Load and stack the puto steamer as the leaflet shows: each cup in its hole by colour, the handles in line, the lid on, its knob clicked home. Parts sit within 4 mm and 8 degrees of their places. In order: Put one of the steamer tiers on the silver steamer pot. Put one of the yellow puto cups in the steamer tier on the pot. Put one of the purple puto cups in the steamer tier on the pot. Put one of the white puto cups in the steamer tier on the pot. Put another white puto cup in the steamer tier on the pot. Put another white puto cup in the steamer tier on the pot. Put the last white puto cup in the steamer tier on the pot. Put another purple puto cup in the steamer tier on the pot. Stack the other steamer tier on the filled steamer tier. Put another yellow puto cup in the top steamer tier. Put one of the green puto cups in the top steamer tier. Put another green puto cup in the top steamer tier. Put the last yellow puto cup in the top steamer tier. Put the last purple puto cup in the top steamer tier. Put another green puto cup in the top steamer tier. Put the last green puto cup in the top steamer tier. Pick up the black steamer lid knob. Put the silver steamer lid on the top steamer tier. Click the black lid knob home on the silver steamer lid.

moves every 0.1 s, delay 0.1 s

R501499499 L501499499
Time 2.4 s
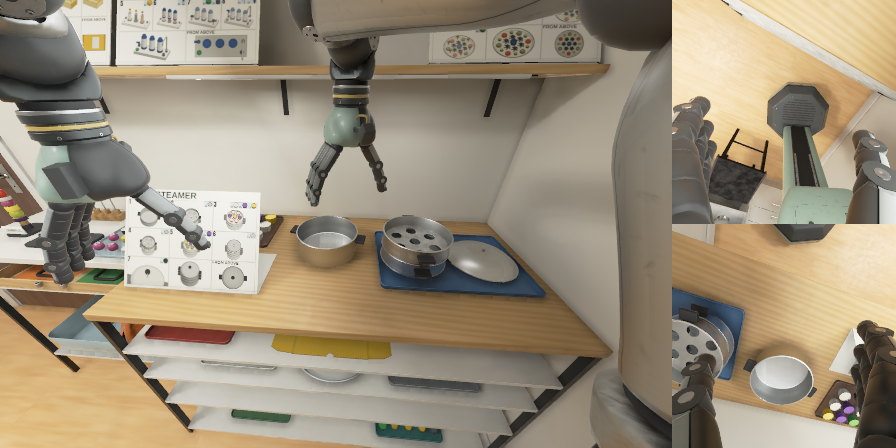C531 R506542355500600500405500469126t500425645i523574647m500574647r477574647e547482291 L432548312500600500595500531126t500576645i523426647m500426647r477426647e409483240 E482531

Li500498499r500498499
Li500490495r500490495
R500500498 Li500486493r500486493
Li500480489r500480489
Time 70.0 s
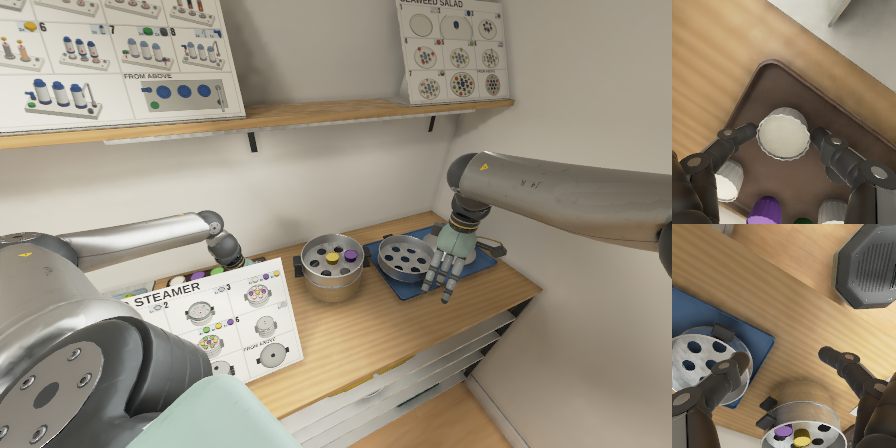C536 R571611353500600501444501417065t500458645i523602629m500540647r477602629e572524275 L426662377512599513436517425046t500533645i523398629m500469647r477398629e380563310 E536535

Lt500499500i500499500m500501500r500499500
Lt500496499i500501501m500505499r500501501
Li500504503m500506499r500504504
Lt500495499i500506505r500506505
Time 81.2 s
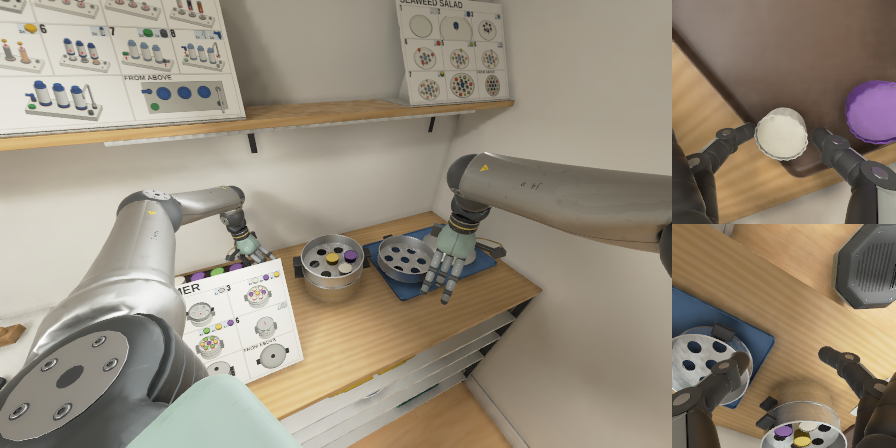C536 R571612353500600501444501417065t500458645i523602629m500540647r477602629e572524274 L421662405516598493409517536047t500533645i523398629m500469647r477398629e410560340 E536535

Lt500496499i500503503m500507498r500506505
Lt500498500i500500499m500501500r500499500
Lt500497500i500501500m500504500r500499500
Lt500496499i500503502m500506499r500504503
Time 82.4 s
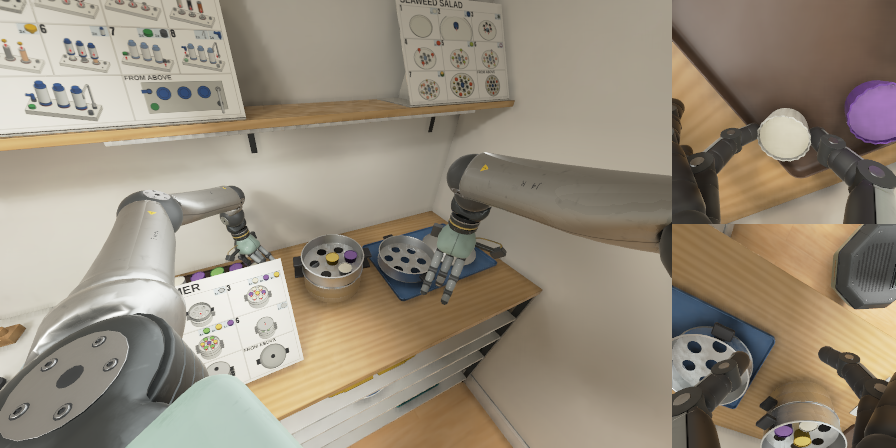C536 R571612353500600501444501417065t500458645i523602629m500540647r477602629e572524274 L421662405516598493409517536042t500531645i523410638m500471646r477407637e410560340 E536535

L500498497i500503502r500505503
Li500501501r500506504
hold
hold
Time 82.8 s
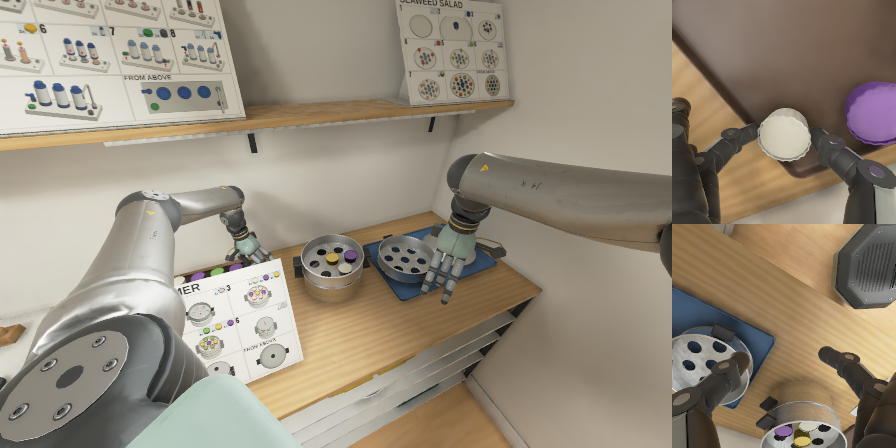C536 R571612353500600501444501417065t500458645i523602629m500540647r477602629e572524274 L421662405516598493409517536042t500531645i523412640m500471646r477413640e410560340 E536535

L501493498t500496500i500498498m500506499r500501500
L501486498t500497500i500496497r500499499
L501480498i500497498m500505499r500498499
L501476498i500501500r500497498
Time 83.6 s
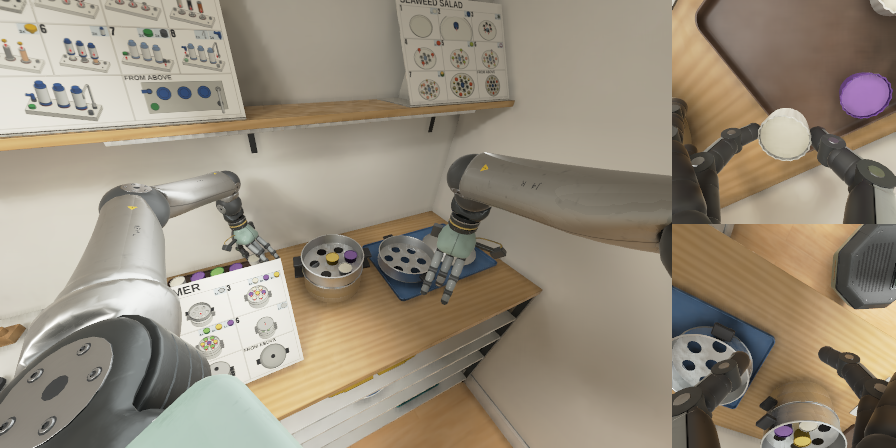C536 R571612353500600501444501417065t500458645i523602629m500540647r477602629e572524274 L423647405516598494409517536043t500532645i523409638m500471646r477410638e405554337 E536535

L537472491499500500500t500496499i500501500m500506499r500499500
L539472491499499499500i500501500m500507499r500502501
L540473491i500503502r500503502
L540475491i500503502r500501501e511488506
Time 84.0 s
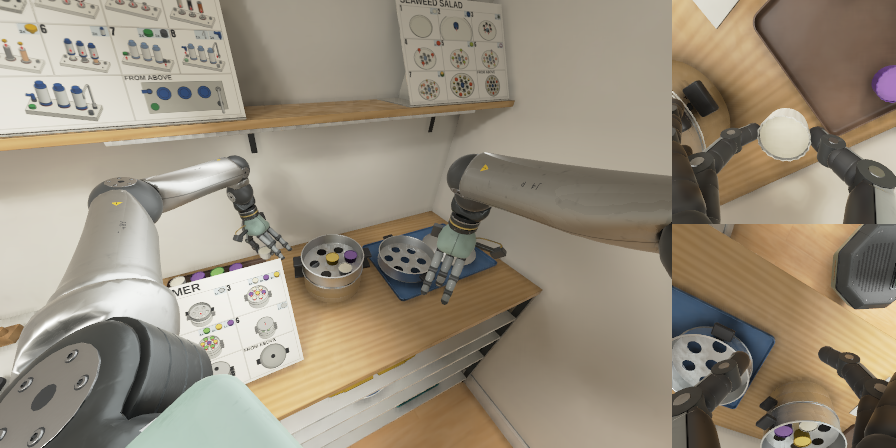C536 R571612353500600501444501417065t500458645i523602629m500540647r477602629e572524274 L439636402517598493408518536042t500531645i523409637m500472646r477408638e405551337 E536535

L543478494i500504503r500503501e517485509
L545481499500499499500m500506499r500501501e523487512
L546488504r500500499e530488515
L547493508499499499500m500505499r500501500e538487518
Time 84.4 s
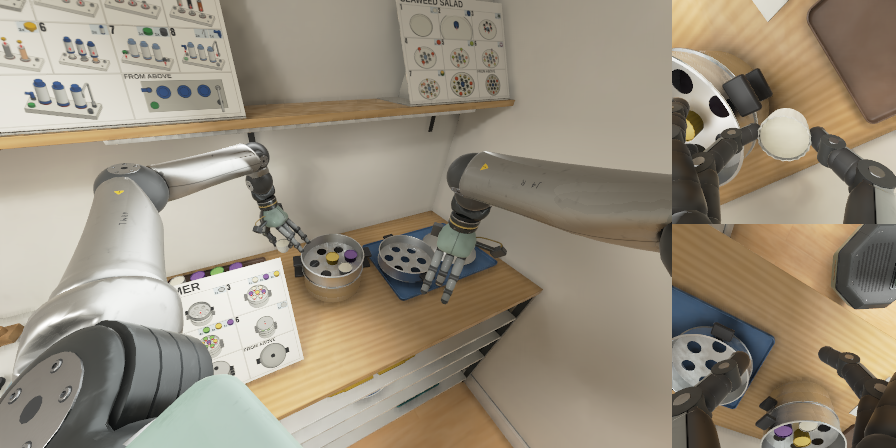C536 R571611353500600501444501417065t500458645i523602629m500540647r477602629e571523275 L458627401517598493408519535042t500531645i523412640m500472646r477410639e414544341 E536535

L546498510i500499499r500500499e540491517
L546501510r500501500
L545501510
L544499511500499499500
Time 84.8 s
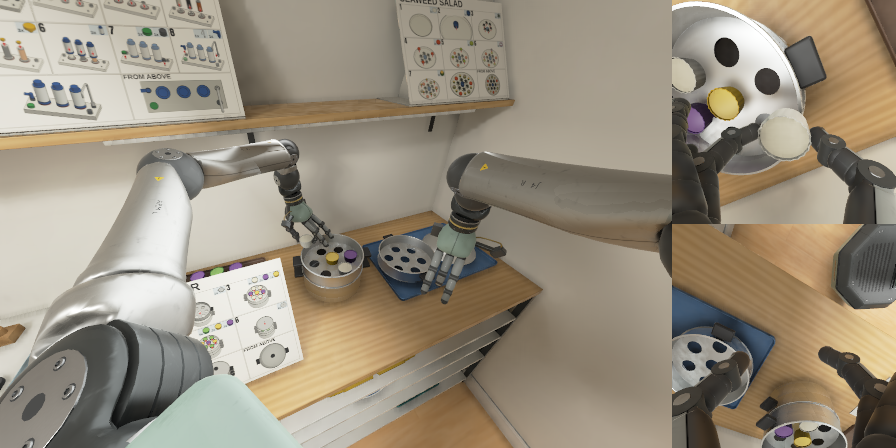C536 R570611353500600501444501417065t500458645i523602629m500540647r477602629e571524274 L478627406518598492408519534042t500531645i523412640m500472646r477411639e431542348 E536535

L542499510
L540500509501499499500
L534505508
L525512506
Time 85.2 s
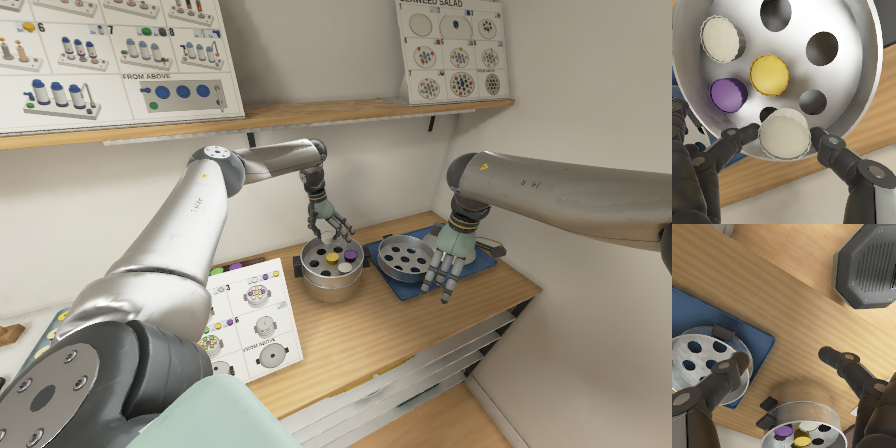C536 R570611353500600501444501417065t500458645i523602629m500540647r477602629e571524274 L496628411519598492408521533042t500531645i523411639m500472646r477412639e448543351 E536535

L513516502
L505518499
L501515498
L500510498
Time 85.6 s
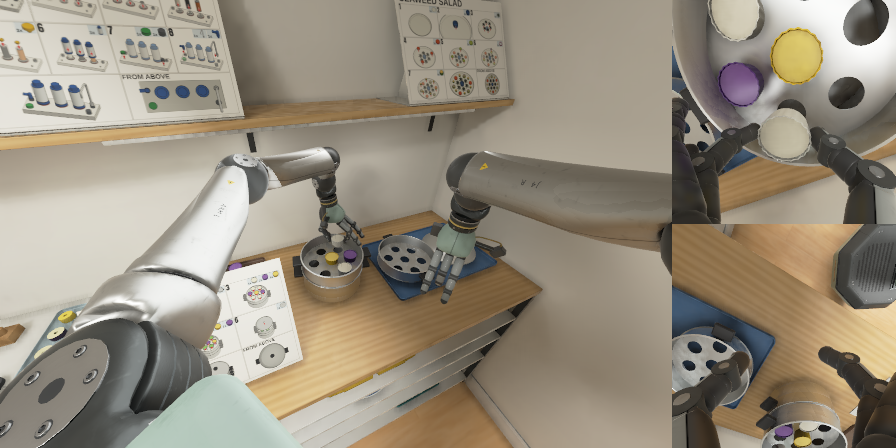C536 R570611353500600501444501417065t500458645i523602629m500540647r477602629e571524274 L501636413519598493408520532042t500531645i523411639m500472646r477412639e453548352 E536535

L500504497
L500500497
hold
hold
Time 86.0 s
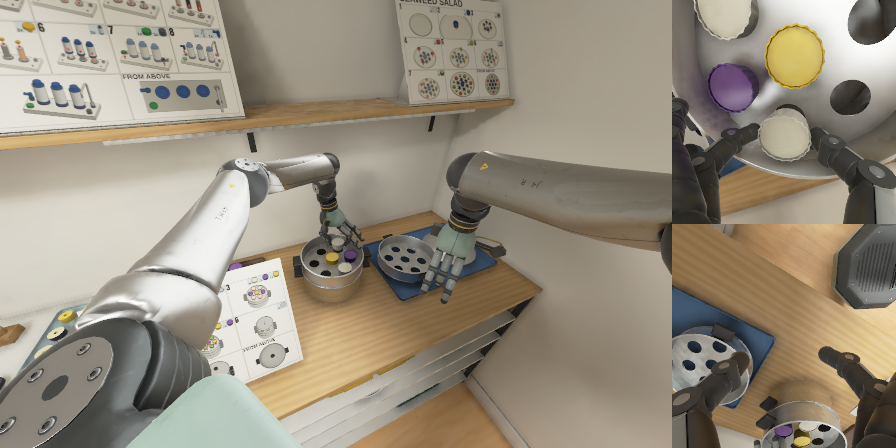C536 R570611353500600501444501417065t500458645i523602629m500540647r477602629e571524274 L501637413519598493408521533042t500531645i523411639m500472646r477412639e453549352 E536535

hold
hold
L499499497
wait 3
L500500497
L501500496
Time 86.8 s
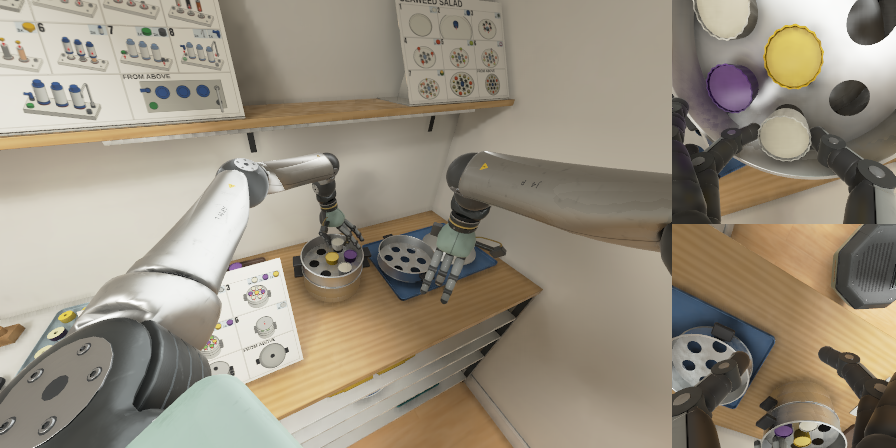C536 R570611353500600501444501417065t500458645i523602629m500540647r477602629e571524274 L501637412519598493408521533042t500531645i523411639m500472646r477412639e452549352 E536535

L501501496
L501501497
L500502498
L500503498
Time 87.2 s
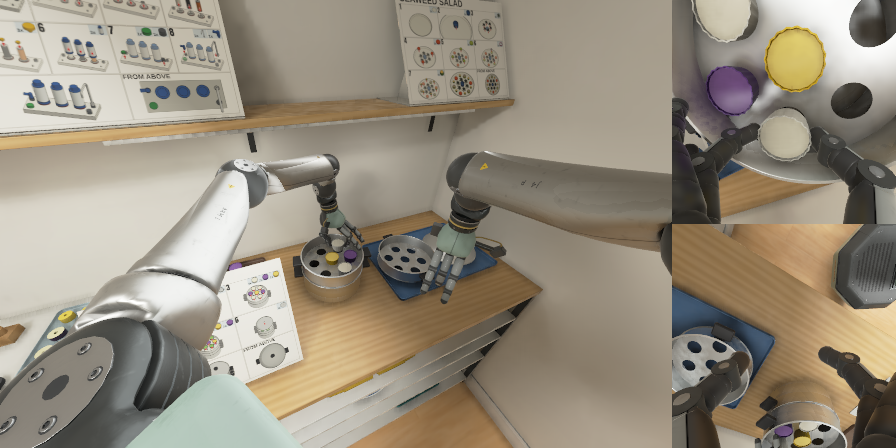C536 R570611353500600501444501417065t500458645i523602629m500540647r477602629e571524274 L501639412519598493408521532042t500531645i523411639m500472646r477412639e452549352 E536535

L500503497
L500501497
hold
hold
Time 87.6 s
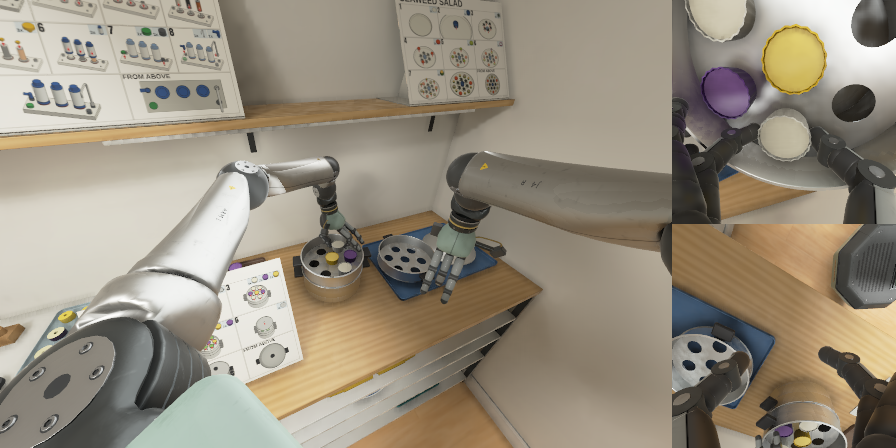C536 R570611353500600501444501417065t500458645i523602629m500540647r477602629e571524274 L501640412519598493408521533043t500532645i523410639m500471646r477411639e452550352 E536535

Lt500497500i500499500m500504499r500499500
Lt500499500i500499500m500501500
Lt500501500i500501500m500499500r500501500
L500499498i500501500r500501500
Lt500501500m500499500
Lt500501500m500499500
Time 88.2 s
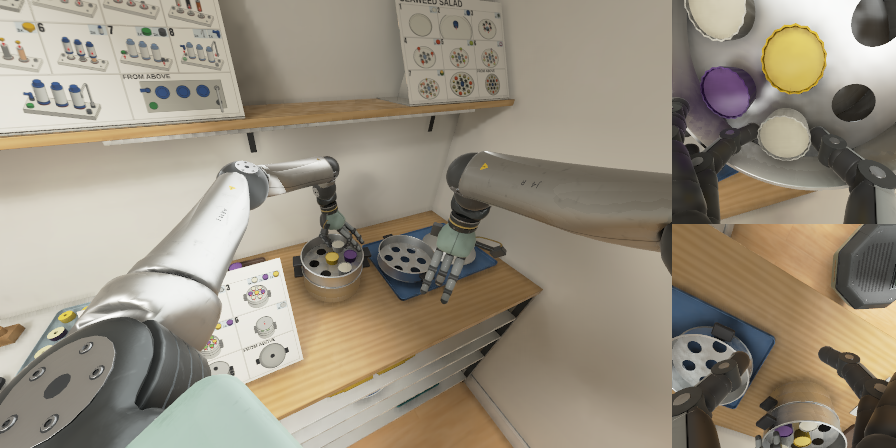C536 R570611353500600501444501417065t500458645i523602629m500540647r477602629e571524274 L501640412519598493408521532045t500533645i523412639m500470647r477412639e452550352 E536535

Lt500504500m500497500
Lt500505500i500496497m500495500r500495497
Li500491494r500491494
Lt500502500i500491494r500489493
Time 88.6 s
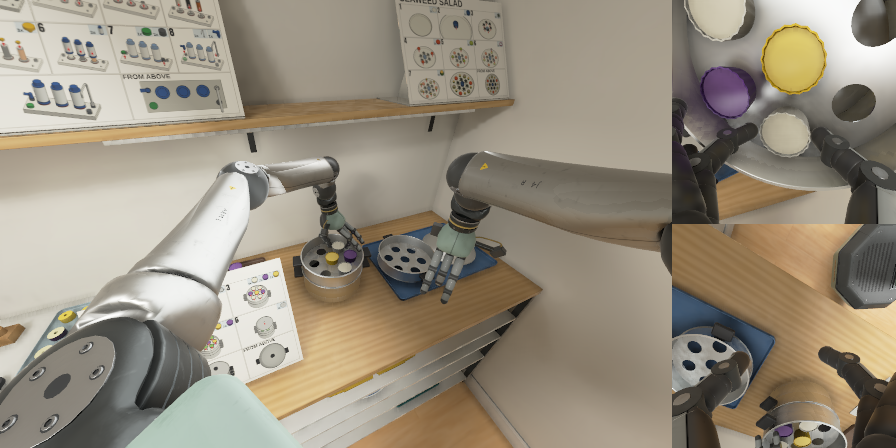C536 R570611353500600501444501417065t500458645i523602629m500540647r477602629e571524274 L501640412519598493408521533053t500536645i523408637m500466647r477408637e452550352 E536535

Li500492495r500491494
Li500494495r500494496
hold
Lr500499499
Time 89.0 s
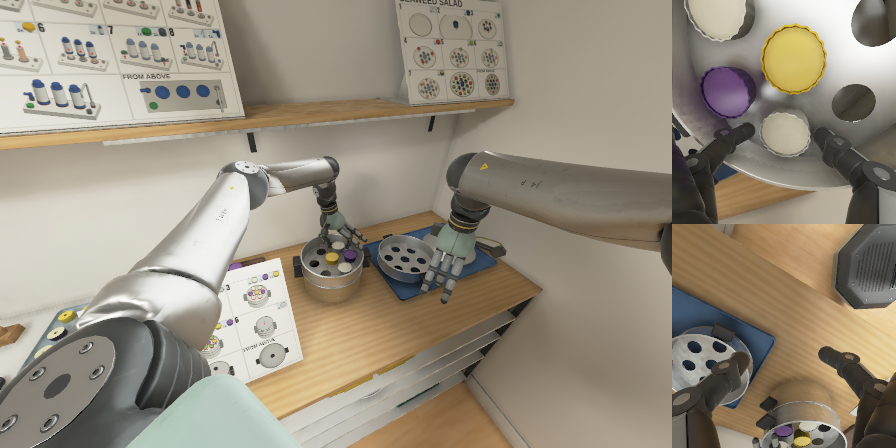C536 R570611353500600501444501417065t500458645i523602629m500540647r477602629e571524274 L501640412519598493408521533054t500537645i523399631m500465647r477399630e452550352 E536535

Lr500498498
L500497498t500502500i500499499m500498500
L499491498
L499484497m500498500
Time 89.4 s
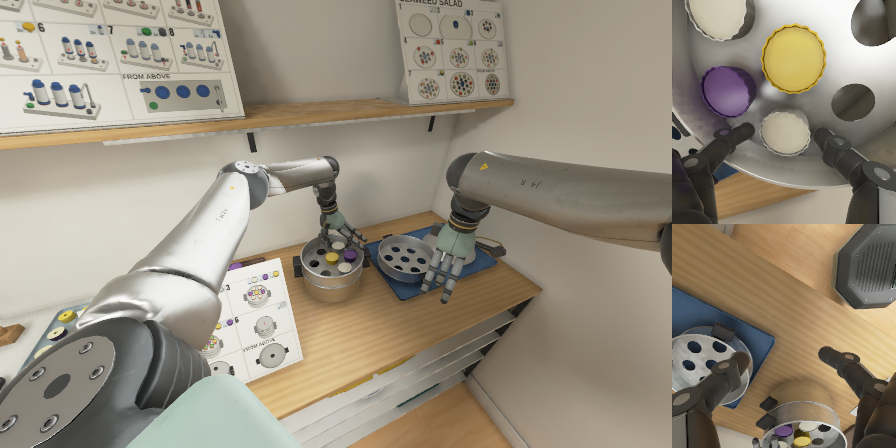C536 R570611353500600501444501417065t500458645i523602629m500540647r477602629e571524274 L501639412519598493408521533056t500538645i523398629m500464647r477399631e452549352 E536535

L496477497
L492475497
L480480494e484488497
L467489489e467491495
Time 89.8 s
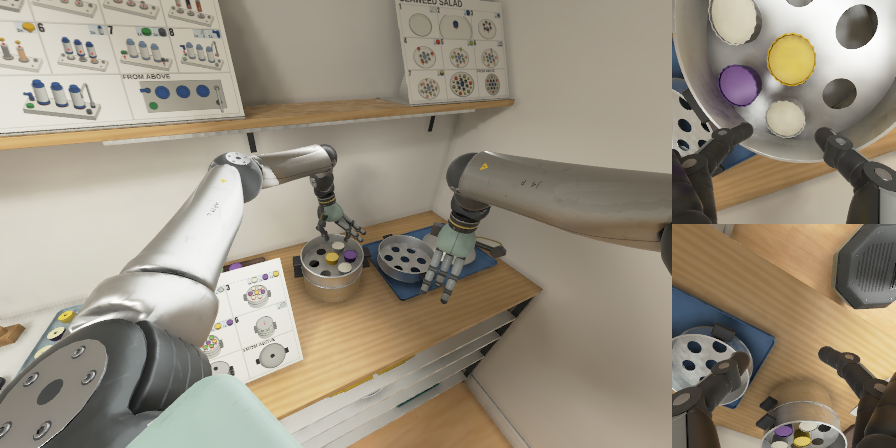C536 R570611353500600501444501417065t500458645i523602629m500540647r477602629e571523274 L494629411519598493408520533058t500538645i523398629m500463647r477399631e446543351 E536535

L457496486501500500500
L452498485
L451499484501500500500
L452499483501499500500
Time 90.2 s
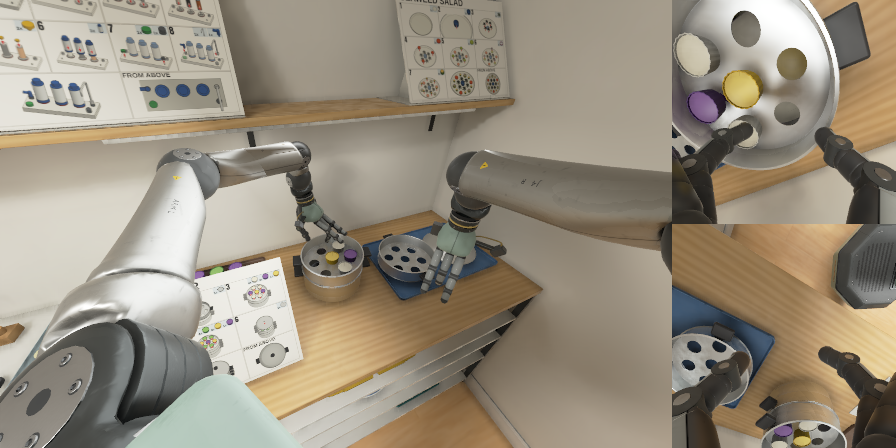C536 R570611353500600501444501417065t500458645i523602629m500540647r477602629e571523274 L477628406520598495408520533058t500539645i523398629m500463647r477399631e425543346 E536535

L452499483501499500500
L452500484501500500500
L451502486501500500500
L452503490501500500500
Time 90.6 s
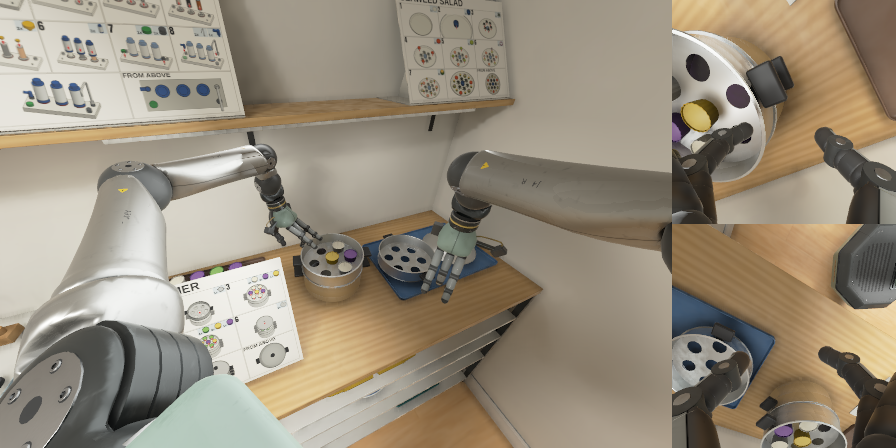C536 R571611353500600501444501417065t500458645i523602629m500540647r477602629e571523274 L453629399520598497408520533058t500539645i523398629m500463647r477399631e406547337 E536535

L452506494501500500500
L452510497502499500500
L452512498e485506488
L452512498
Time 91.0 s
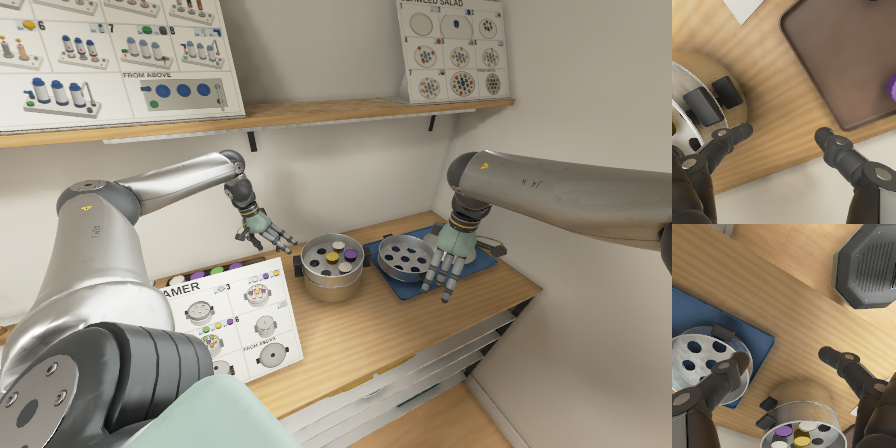C536 R571611353500600501444501417065t500458645i523602629m500540647r477602629e572524274 L434634399521598499407520532058t500539645i523398629m500463647r477399631e396552330 E536535

L452511499502500500500
L451513499
L453511499502500501500
L453511498
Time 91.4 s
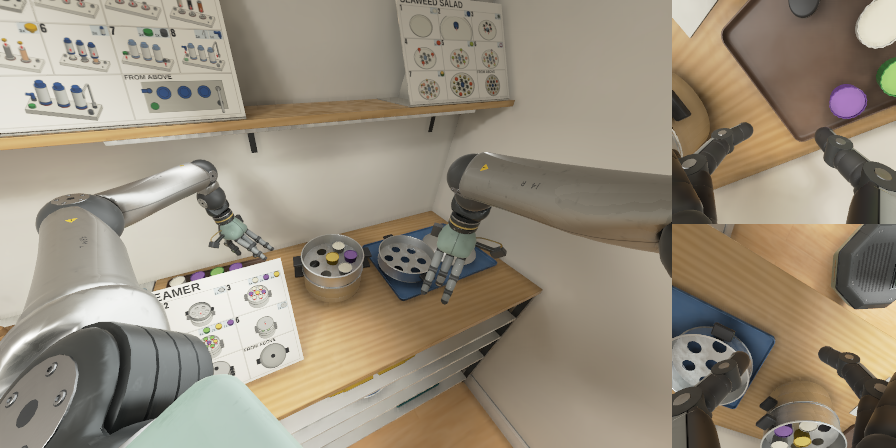C536 R571612353500600501444501417065t500458645i523602629m500540647r477602629e572524275 L414640399521598501408519533058t500539645i523398629m500463647r477399631e392555326 E536535

L453510497502499500500
L454508497
L454507493
L454506490502500501500
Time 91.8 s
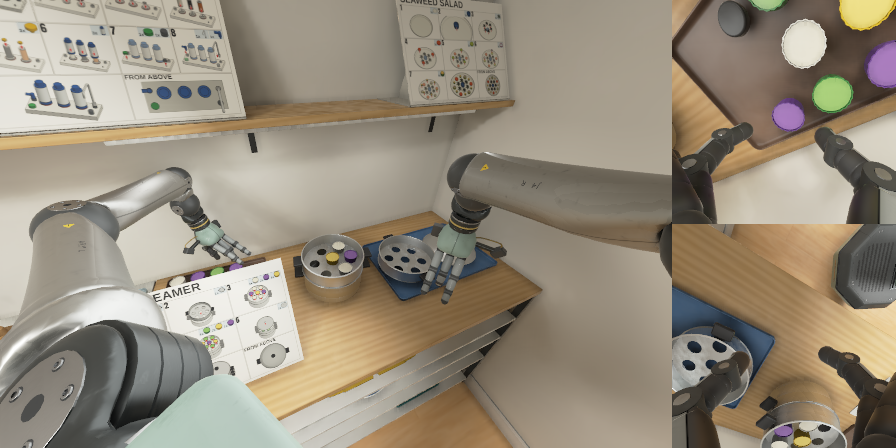C536 R571612353500600501444501417065t500458645i523602629m500540647r477602629e572524275 L393644398521598502407519533058t500539645i523398629m500463647r477399631e391557325 E536535

L454504485
L454502482502499500500
L454501481
L454502481
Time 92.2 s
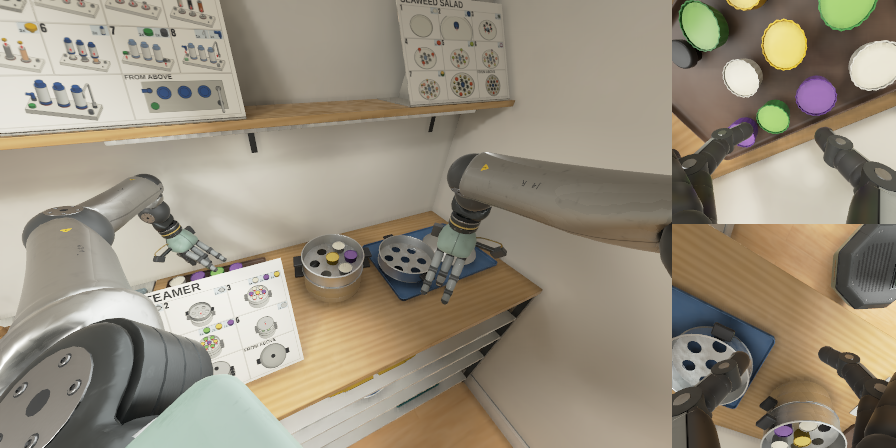C536 R571611353500600501444501417065t500458645i523602629m500540647r477602629e572524275 L372646392522598505407519532058t500539645i523398629m500463647r477399631e390559323 E536535

L457504483501500501500
L461507486502500501500
L473515490
L485524492e501514500
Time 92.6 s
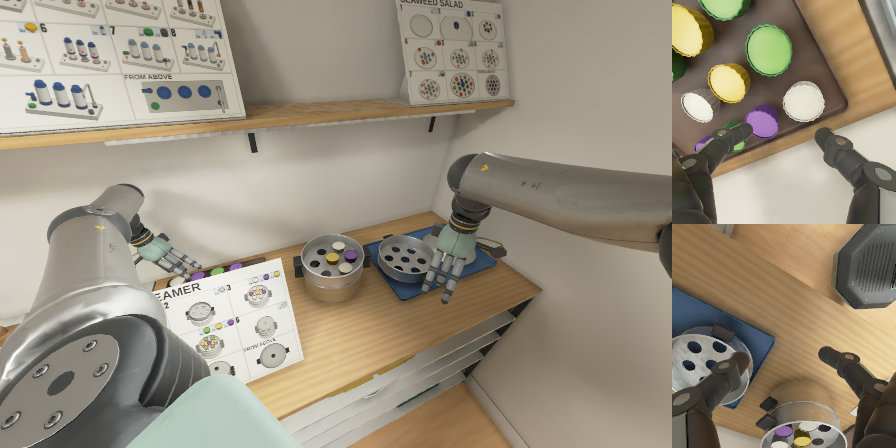C536 R571612353500600501444501417065t500458645i523602629m500540647r477602629e572524274 L355651386521598507407518533058t500539645i523398629m500463647r477399631e393562327 E536535

L495525495e499512498
L499521497e498509497
L502514498e498506498
L502509497e499505499
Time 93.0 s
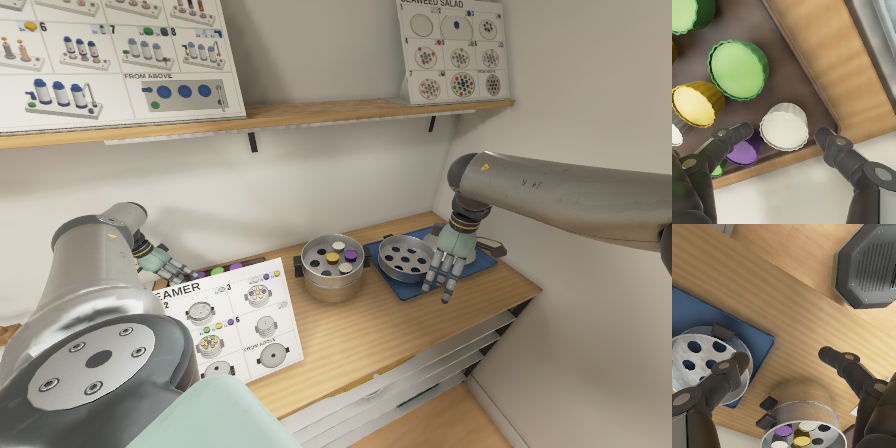C536 R571611353500600501444501417065t500458645i523602629m500540647r477602629e572524274 L354660386521598506407518533058t500539645i523398629m500463647r477399631e392565325 E536535

L501504497
hold
L501498498
hold
hold
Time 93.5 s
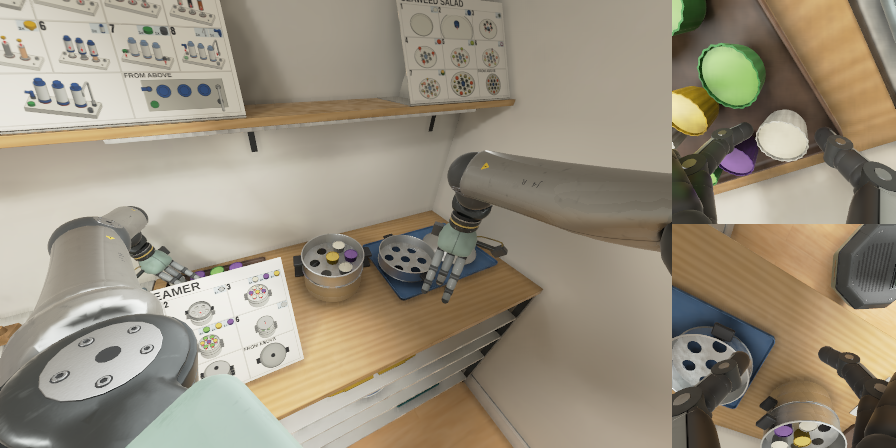C536 R571611353500600501444501417065t500458645i523602629m500540647r477602629e572524274 L354662386521598507407518533058t500539645i523398629m500463647r477399631e392565325 E536535

hold
L502498498
L502497499
hold
L502498498
hold
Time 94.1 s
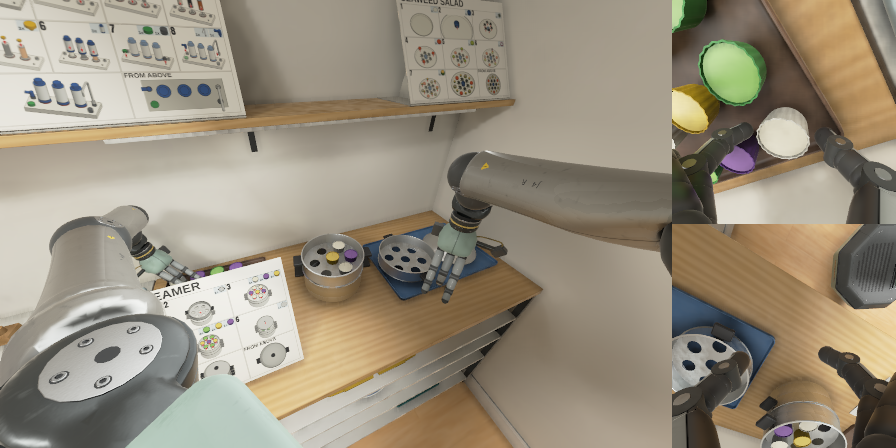C536 R571611353500600501444501417065t500458645i523602629m500540647r477602629e572524274 L354661386521598507407518533058t500539645i523398629m500463647r477399631e392565325 E536535

hold
Lt500497500m500503500r500498498
Lt500495500m500505500
hold
Lt500495500m500505500r500498498
Lt500498500m500501500
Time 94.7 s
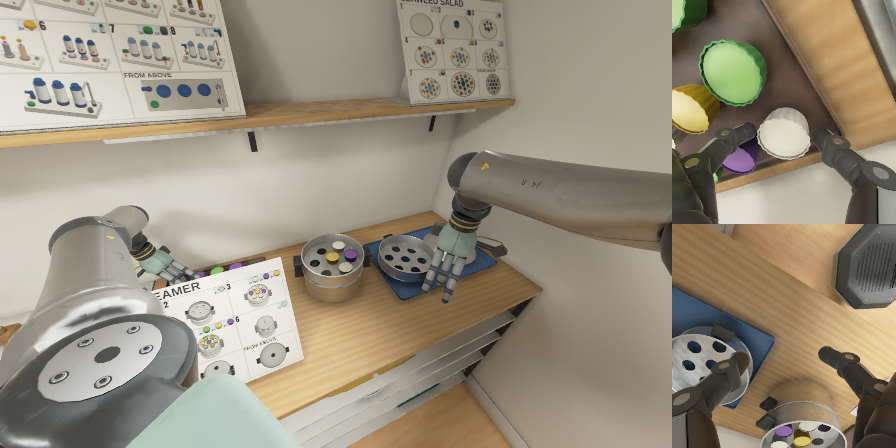C536 R571611353500600501444501417065t500458645i523602629m500540647r477602629e572524275 L354661386521598507407518533048t500534645i523398629m500468647r477400631e392565325 E536535

Lt500496500i500502502m500506499r500499499
Lt500499500i500499500m500501500r500498498
Lt500499500m500502500
Lt500496499i500503503m500506499r500499499
Li500505505r500502501
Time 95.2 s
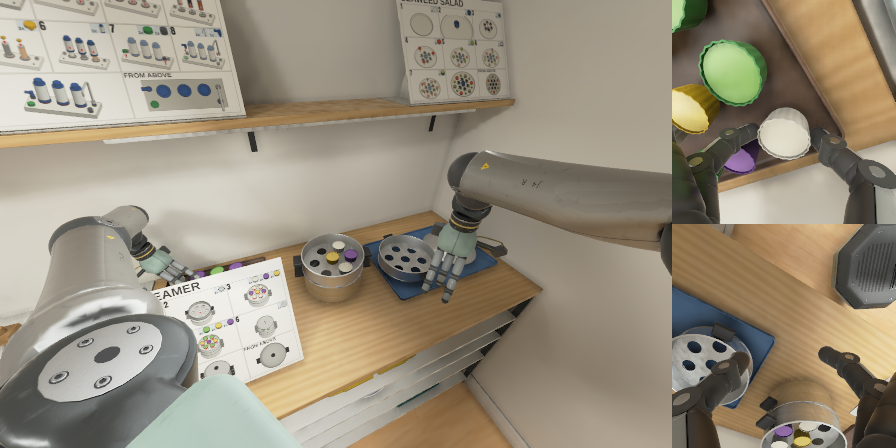C536 R571611353500600501444501417065t500458645i523602629m500540647r477602629e572524274 L354661386521598507407518533044t500532645i523398630m500470646r477401632e392565325 E536535

Lt500495499i500506505m500507499r500503503
Li500505504r500503502
Li500504503r500501501
Li500504503r500502501
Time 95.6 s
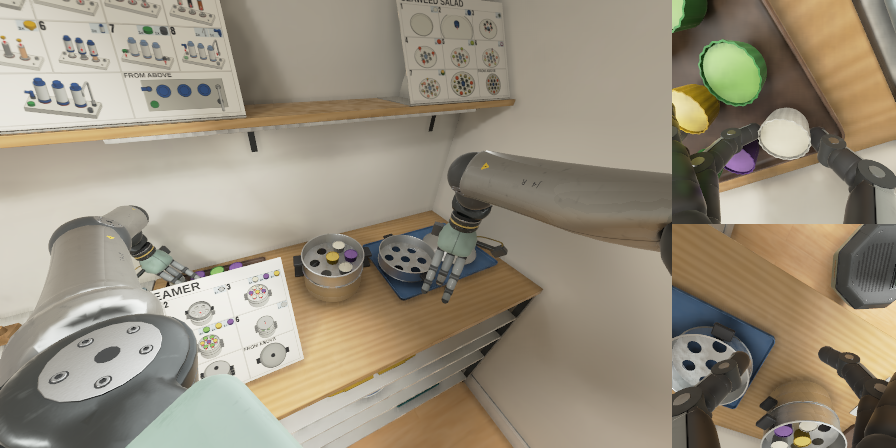C536 R571611353500600501444501417065t500458645i523602629m500540647r477602629e572524275 L354661386521598507407518533043t500532645i523405636m500472646r477405636e392565325 E536535

Li500504503r500503502
L501495497
L501489497r500504502
L501483497
L502477497r500504502
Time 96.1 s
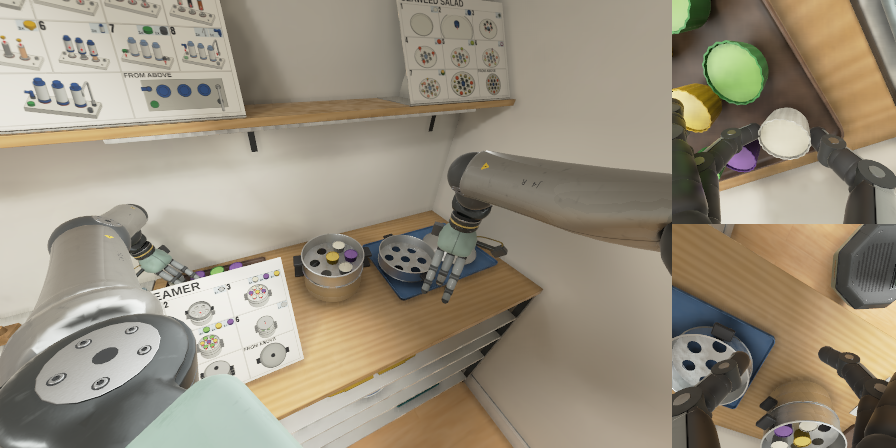C536 R571611353500600501444501417065t500458645i523602629m500540647r477602629e572524274 L354659386521598507407518532043t500532645i523408638m500472646r477410638e392564325 E536535

L504473498
L508470500
L518477502e503490503
L531489505e487487488
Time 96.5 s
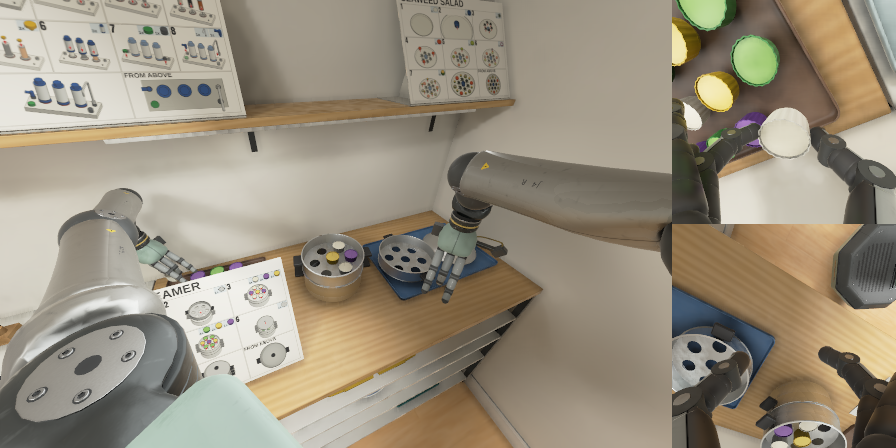C536 R571611353500600501444501417065t500458645i523602629m500540647r477602629e572523275 L356648387521598507407517532042t500532645i523408638m500472646r477412640e394561328 E536535

L539494508e482491482
L545494512e487495486
L548493515500500499500
L548495517
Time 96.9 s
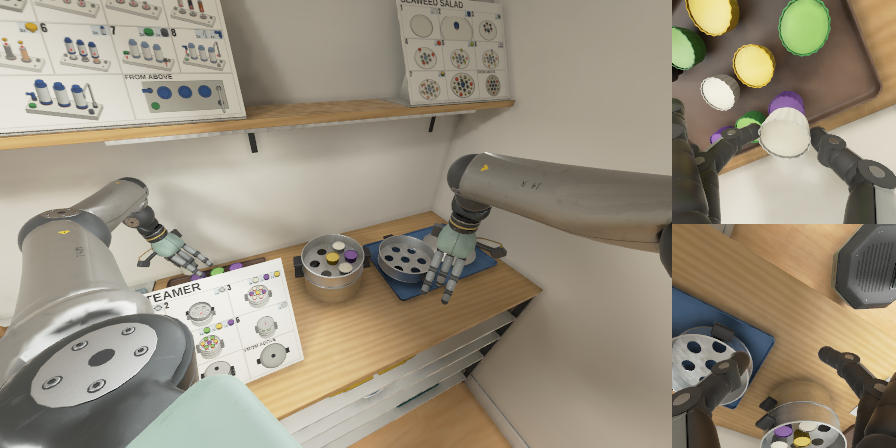C536 R571611353500600501444501417065t500458645i523602629m500540647r477602629e572524275 L373646392520598506407517532042t500532645i523408638m500472646r477412640e388558321 E536535

L547495516
L547494513
L547491508
L548488503501500499500
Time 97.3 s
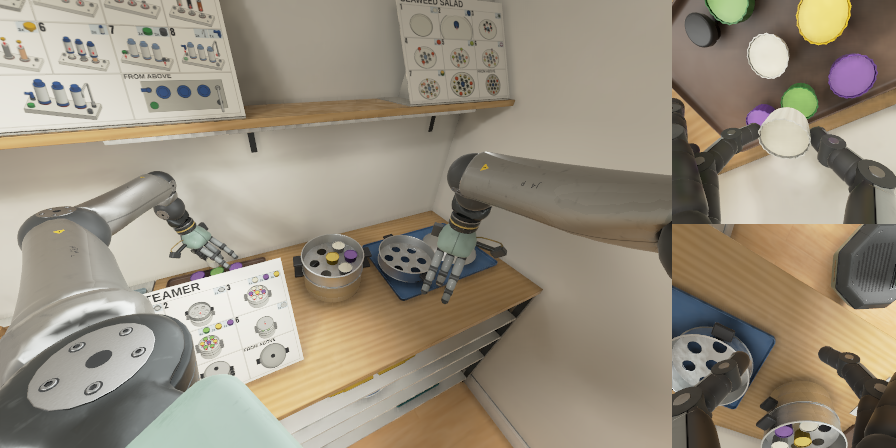C536 R571611353500600501444501417065t500458645i523602629m500540647r477602629e572524274 L395644399521598506407518532042t500532645i523408638m500472646r477412640e389558322 E536535

L549487500
L548486498500500499500
L547485498
L546485496
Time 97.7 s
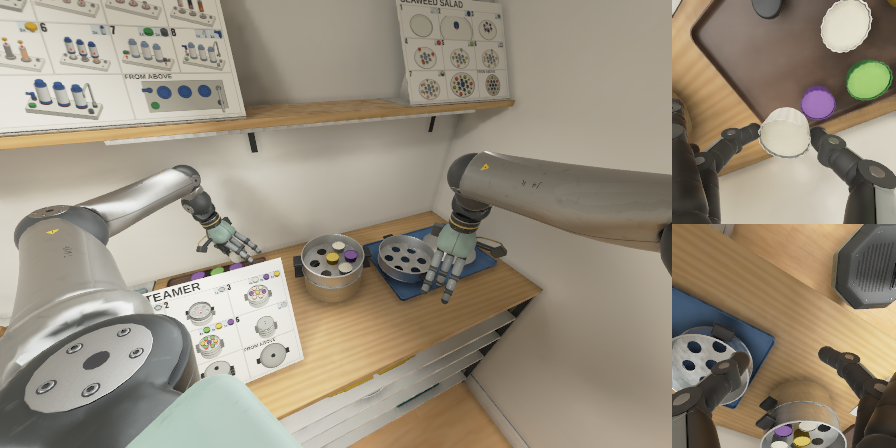C536 R571611353500600501444501417065t500458645i523602629m500540647r477602629e572524275 L414639400522597507407519532042t500532645i523408638m500472646r477412640e389557322 E536535

L546485496500501499500e508499509
L546484497e511499512
Re497502501 L547484498500500499500e514493515
L548485498e516491515
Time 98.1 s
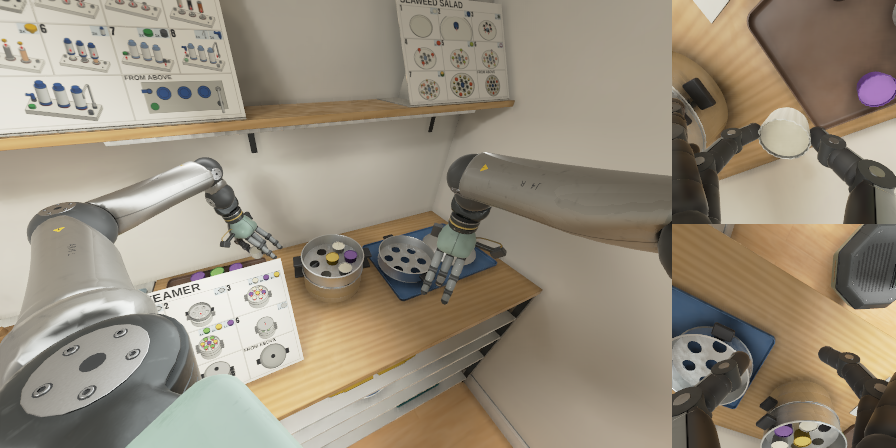C536 R571612353500600501444501417065t500458645i523602629m500540647r477602629e572524275 L433634399523597507408519533042t500532645i523408638m500472646r477412640e392557326 E536535

L554483496
L555485491
L551491486
L546495482499500499500
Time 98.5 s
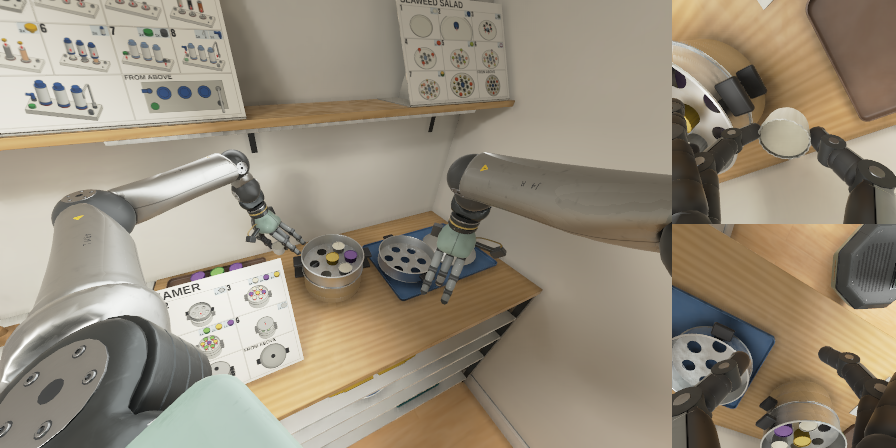C536 R571612353500600501444501417065t500458645i523602629m500540647r477602629e572524274 L454628397523597507407519532042t500532645i523408638m500472646r477412640e398554331 E536535

L544497481
L544498480500500499500
L544497480e516494511
L541497479
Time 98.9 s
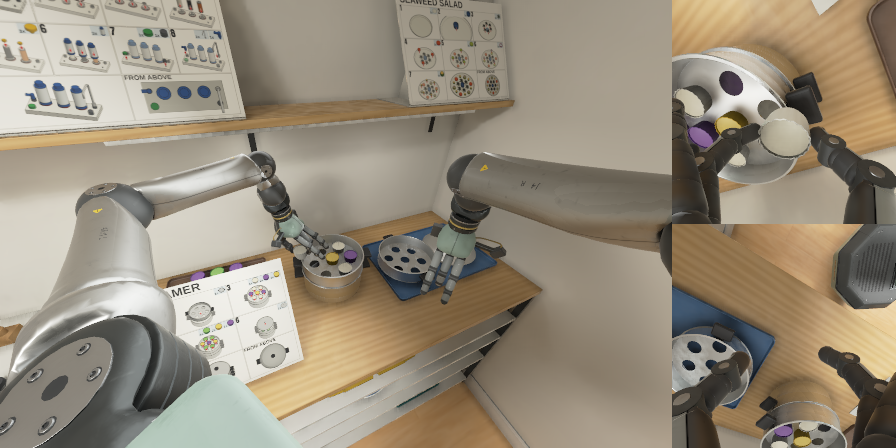C536 R571611353500600501444501417065t500458645i523602629m500540647r477602629e571523274 L476627388523597506407520532042t500532645i523408638m500472646r477412640e404552336 E536535

L538499480
L531506482
L522513487i500499499m500505499
L512517493
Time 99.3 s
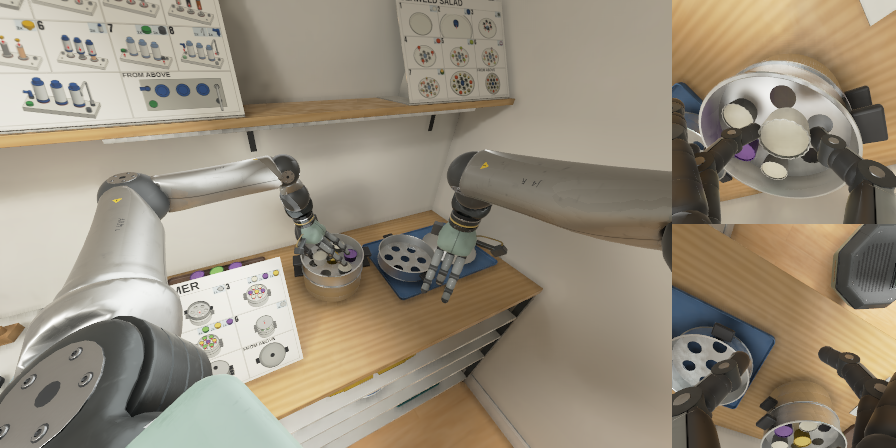C536 R570610353500600501444501417065t500458645i523602629m500540647r477602629e571523274 L489628382523597506408520532042t500532645i523408638m500472646r477412640e410551340 E536535

L504518497500500499500
L500514498i500502501r500499500
L499509498
hold
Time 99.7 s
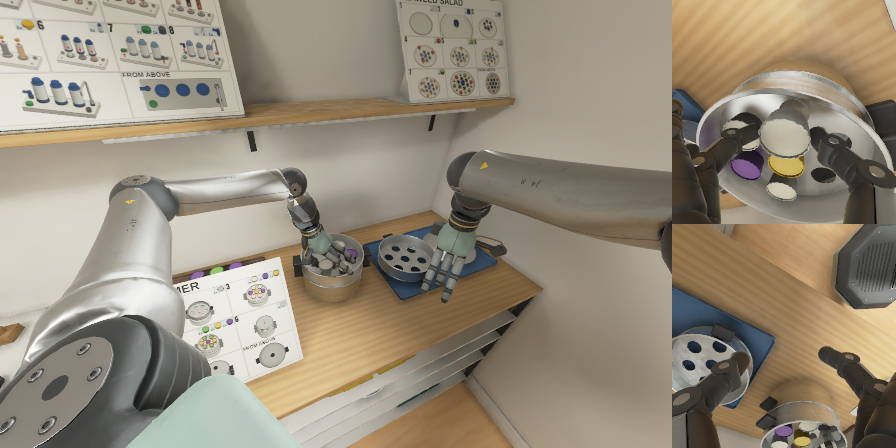C536 R570611353500600501444501417065t500458645i523602629m500540647r477602629e571523274 L491636381524597506408521532042t500532645i523409638m500472646r477411640e410553340 E536535

L501500499i500502501
hold
hold
hold
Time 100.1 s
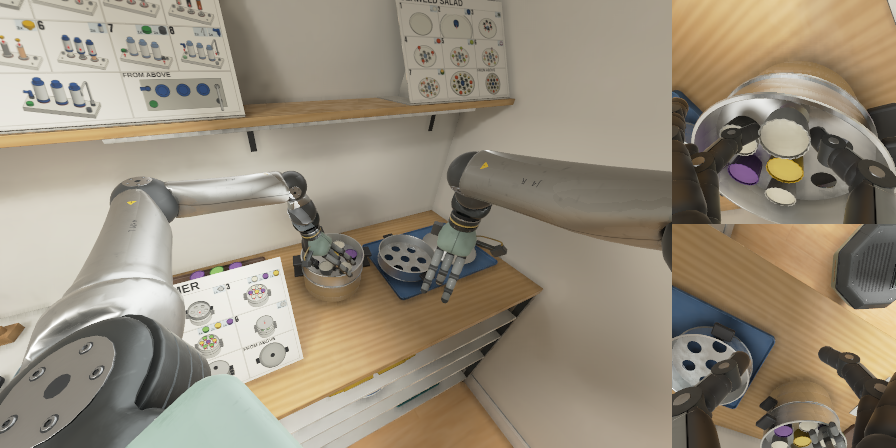C536 R570611353500600501444501417065t500458645i523602629m500540647r477602629e571523274 L491636381524597506408521532042t500532645i523412640m500472646r477411640e410553340 E536535

hold
L499498499
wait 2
L499499499
L499500499
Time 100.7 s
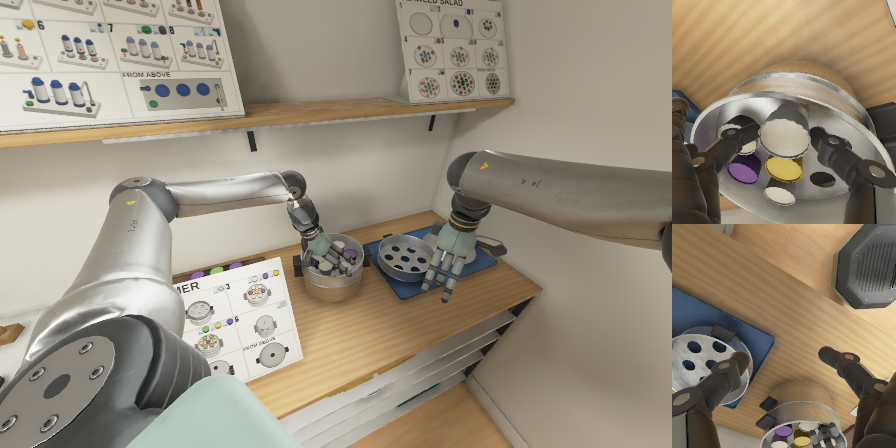C536 R570611353500600501444501417065t500458645i523602629m500540647r477602629e571523274 L491636381524597506408521532042t500532645i523412640m500472646r477411640e410553340 E536535

L499501498
L499502498
L499503499
L500503499
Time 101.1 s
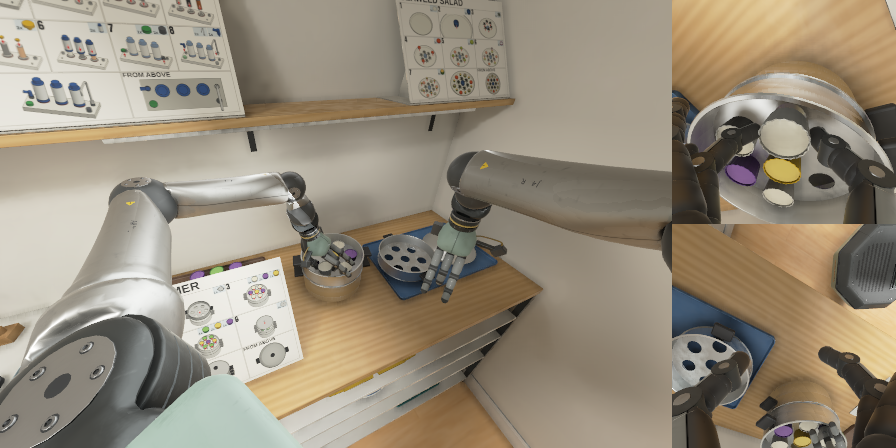C536 R570611353500600501444501417065t500458645i523602629m500540647r477602629e571523274 L490637381524597506408521532042t500532645i523412640m500472646r477411640e410554340 E536535

L500502498
hold
hold
hold
